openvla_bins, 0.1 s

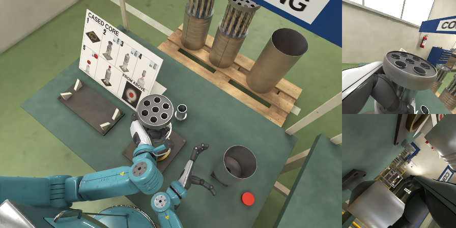R 154 198 811, 99 -7 10, -11 -90 43, 96, tips 15 -36 106, 21 130 107, 4 130 108. L -51 23 734, 45 -32 83, 80 56 -22, 80, tips 14 -1 125, 20 -95 126, 3 -96 125. Base. Camera 956, 6 -43 -90

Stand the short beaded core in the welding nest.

129 128 129 128 128 128 255 128 128 128 128 128 128 128 128 128 128 128 128 128 128 128 172 128 128 128 128 128 128 128 128 128 128 128 128
